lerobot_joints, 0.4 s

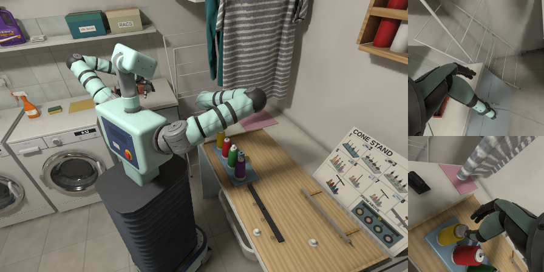R joints 104 57 -94 131 94 -102 149, 422 -127 196, 0 0 -100, 95 -31 0, 26, tips 13 20 104, 19 58 106, 5 59 105. L joints 28 126 -37 128 88 -47 79, 382 443 227, 0 0 -100, -94 -34 1, 81, tips 13 10 103, 18 -89 104, 3 -90 105. Torso joints 299. Base. Camera -348 -743 861, 57 56 -60, 67 -74 -6
{"right_j1.pos": 104.3, "right_j2.pos": 57.4, "right_j3.pos": -94.1, "right_j4.pos": 130.6, "right_j5.pos": 94.3, "right_j6.pos": -102.2, "right_j7.pos": 149.2, "right_grip.pos": 32, "right_thumb_x.pos": 12.8, "right_thumb_y.pos": 19.8, "right_thumb_z.pos": 104.3, "right_index_x.pos": 19.5, "right_index_y.pos": 58.4, "right_index_z.pos": 105.5, "right_middle_x.pos": 5.4, "right_middle_y.pos": 58.8, "right_middle_z.pos": 104.8, "left_j1.pos": 28.3, "left_j2.pos": 126.4, "left_j3.pos": -37.3, "left_j4.pos": 128.4, "left_j5.pos": 88.2, "left_j6.pos": -47.0, "left_j7.pos": 78.6, "left_grip.pos": 100, "left_thumb_x.pos": 12.7, "left_thumb_y.pos": 10.4, "left_thumb_z.pos": 103.3, "left_index_x.pos": 17.8, "left_index_y.pos": -89.0, "left_index_z.pos": 104.3, "left_middle_x.pos": 3.4, "left_middle_y.pos": -89.5, "left_middle_z.pos": 105.2, "t1.pos": 298.6, "forward.pos": 0.0, "left.pos": 0.0, "turn_left.pos": 0.0}

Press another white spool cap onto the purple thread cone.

{"right_j1.pos": 106.1, "right_j2.pos": 58.2, "right_j3.pos": -93.3, "right_j4.pos": 130.4, "right_j5.pos": 96.9, "right_j6.pos": -102.4, "right_j7.pos": 148.0, "right_grip.pos": 33, "right_thumb_x.pos": 12.1, "right_thumb_y.pos": 20.1, "right_thumb_z.pos": 104.5, "right_index_x.pos": 19.4, "right_index_y.pos": 58.6, "right_index_z.pos": 105.5, "right_middle_x.pos": 5.3, "right_middle_y.pos": 58.9, "right_middle_z.pos": 104.8, "left_j1.pos": 28.3, "left_j2.pos": 126.2, "left_j3.pos": -37.3, "left_j4.pos": 128.3, "left_j5.pos": 88.2, "left_j6.pos": -47.1, "left_j7.pos": 78.6, "left_grip.pos": 100, "left_thumb_x.pos": 12.7, "left_thumb_y.pos": 10.3, "left_thumb_z.pos": 103.3, "left_index_x.pos": 17.8, "left_index_y.pos": -89.0, "left_index_z.pos": 104.3, "left_middle_x.pos": 3.4, "left_middle_y.pos": -89.5, "left_middle_z.pos": 105.3, "t1.pos": 298.6, "forward.pos": -0.1, "left.pos": -0.1, "turn_left.pos": 0.0}
